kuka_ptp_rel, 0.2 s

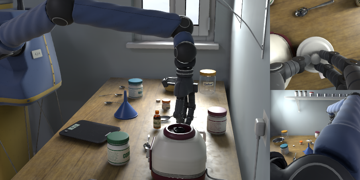R joints 114 26 -133 58 -74 35 40, 990 -389 117, 0 0 -100, 18 98 0, 10, tips 0 -20 175, 15 17 178, -15 9 177. Torso joints 505. Base. Camera 1186 -1564 618, -30 91 -30, 95 30 -2

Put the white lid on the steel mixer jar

PTP_REL {A1 0.38, A2 0.01, A3 0.05, A4 0.05, A5 -0.37, A6 0.10, A7 -0.16}
GRIP(0.0)
